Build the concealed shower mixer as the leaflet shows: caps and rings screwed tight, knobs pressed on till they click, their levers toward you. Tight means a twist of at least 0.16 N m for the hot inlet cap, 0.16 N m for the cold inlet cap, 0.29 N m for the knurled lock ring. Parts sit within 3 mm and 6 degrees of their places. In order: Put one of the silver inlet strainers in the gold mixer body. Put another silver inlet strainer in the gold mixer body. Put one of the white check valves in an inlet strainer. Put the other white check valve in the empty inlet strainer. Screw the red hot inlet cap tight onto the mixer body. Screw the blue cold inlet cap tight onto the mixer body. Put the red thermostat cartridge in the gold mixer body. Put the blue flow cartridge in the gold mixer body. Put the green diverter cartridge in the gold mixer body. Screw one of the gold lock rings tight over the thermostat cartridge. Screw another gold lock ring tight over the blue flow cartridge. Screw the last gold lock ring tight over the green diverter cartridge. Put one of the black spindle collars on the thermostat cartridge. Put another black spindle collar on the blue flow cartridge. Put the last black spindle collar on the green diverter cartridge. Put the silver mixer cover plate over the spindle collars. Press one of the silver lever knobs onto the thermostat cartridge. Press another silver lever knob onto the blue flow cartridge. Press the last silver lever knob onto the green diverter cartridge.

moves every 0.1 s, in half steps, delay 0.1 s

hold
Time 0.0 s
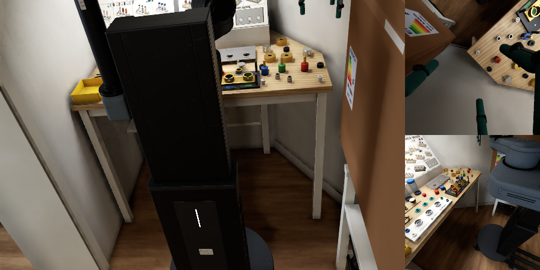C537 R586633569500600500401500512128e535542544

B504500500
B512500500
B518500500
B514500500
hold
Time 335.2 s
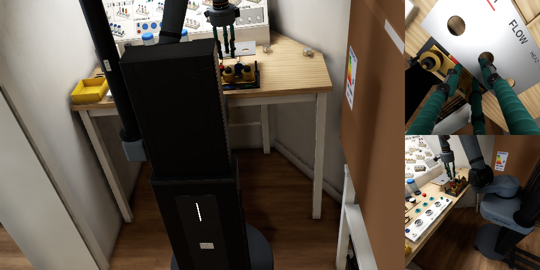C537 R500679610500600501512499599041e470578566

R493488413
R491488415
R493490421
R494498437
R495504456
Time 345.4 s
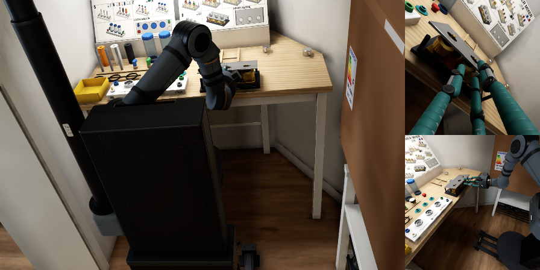C537 R497683580512524596503403524030e475609498

R504506528
R503504519500500500500
R502502511
R501500504
hold
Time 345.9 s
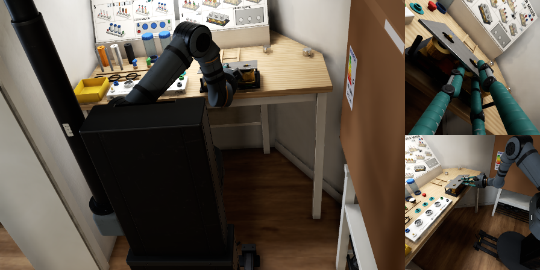C537 R498684585512524596503403524030e475611501

hold
R500500500500500500470
hold
hold
hold
hold
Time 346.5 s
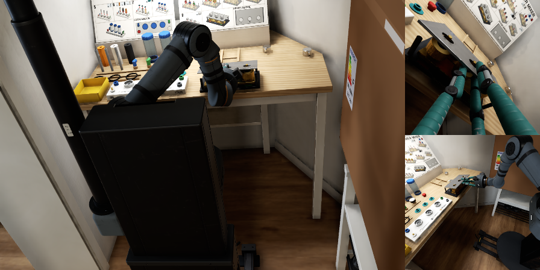C537 R498684585511524596503403524015e475611501

hold
hold
hold
hold
hold
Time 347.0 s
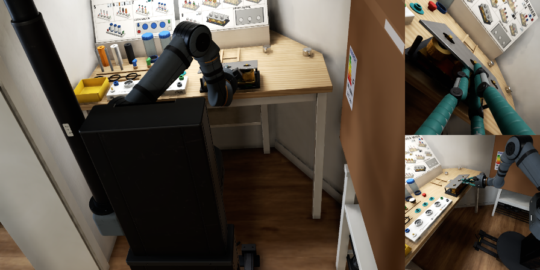C537 R497684585511524596503403524011e475611501

hold
hold
R501500502
R502502506503500501500
R500504512504500499500
R500504512504500499500
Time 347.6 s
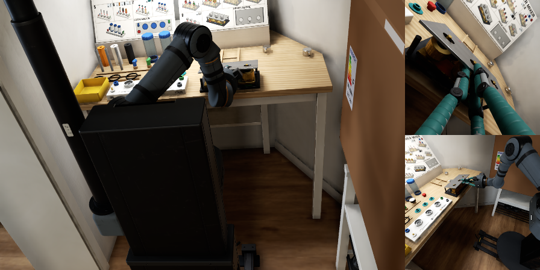C537 R498685586511522597503403522010e476613502

R500502507
hold
R500500500502500499500
R500500500
hold
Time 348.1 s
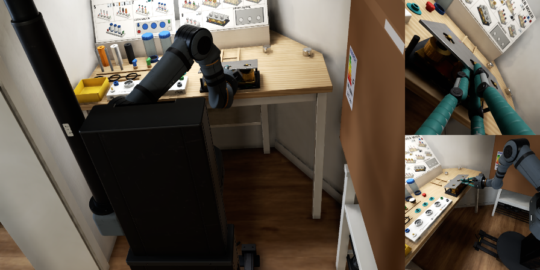C537 R498686587512521597502402521010e476614503

hold
hold
R502498499
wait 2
R501498497
hold
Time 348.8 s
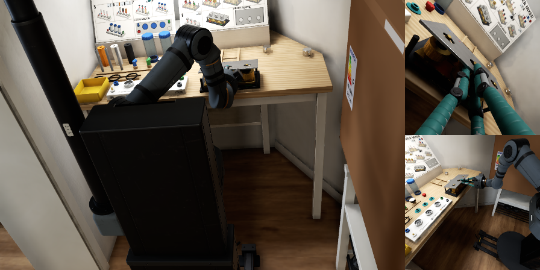C537 R498685587512521597502402521010e476614503

hold
R498500501503500501500
R497502502507500500500
R496504501509500499500
R499504498509502499500
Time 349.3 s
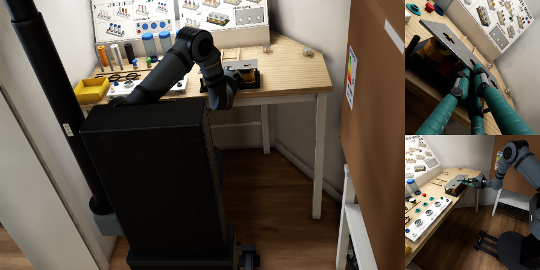C537 R497686587512518598502402518010e476617503

R499504496508502497500
R499504496506500498500
R499506496507500500500
R502506499510500501500
R500508500511500498500
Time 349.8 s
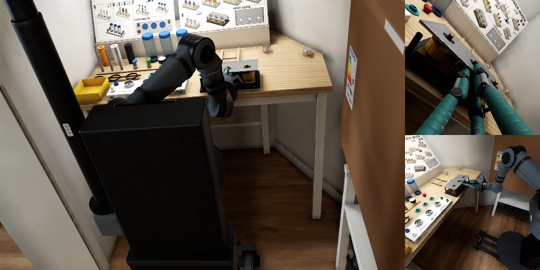C537 R498688587512510599502401510010e477623503

R498508501511500498500
R499508498512500500500
R499510498511500498500
R502510499511500498500
R500510500509500499500
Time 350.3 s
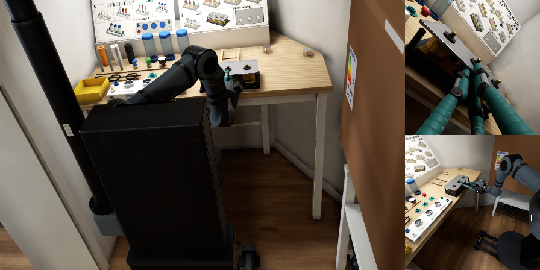C537 R497691587512502599500400502010e478632503

R499508498507500500500
hold
hold
R500500500
hold
